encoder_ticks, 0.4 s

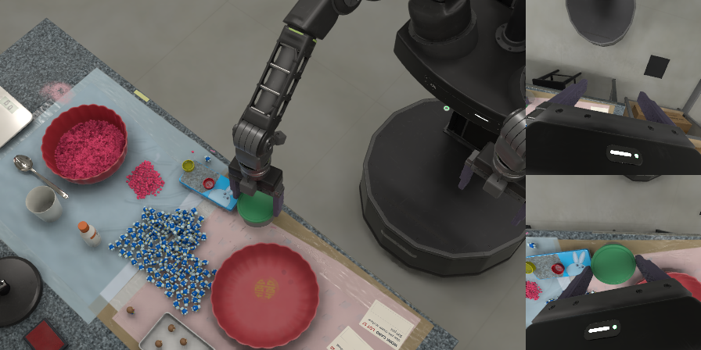R joints 3 54 2 68 -24 54 -5, 658 -216 67, 10 3 -100, -26 97 0, 94. L joints -37 2 -28 114 -20 69 18, 417 205 268, 0 0 -100, 0 100 0, 110. Torso joints 531. Camera 1077 307 1510, -30 -34 -89, -67 74 -7
2086,2659,2067,2823,1770,2665,1996,94,1624,2073,1733,3348,1818,2828,2250,110,531

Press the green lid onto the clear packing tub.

2086,2658,2067,2821,1772,2672,1994,110,1623,2070,1734,3349,1817,2830,2252,110,531
